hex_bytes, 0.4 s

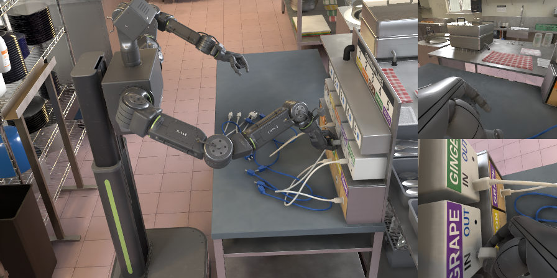R 357 976 1405, 84 35 41, -7 82 -57, 0, tips 5 37 101, 12 59 106, 5 37 53, -9 36 47, -18 35 43. L 66 948 1939, 41 76 -50, -78 0 -63, 17, tips 13 -19 104, 13 -60 105, 5 -37 62, -8 -34 56, -18 -33 50. Base. Camera 1178, -5 55 83, 100 9 0

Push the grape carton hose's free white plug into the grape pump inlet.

8167D67F08008047F6FFF800800800800800800800800800800800800800800800800800800800800800C99800800800800800800800800800800800800800800800800800800
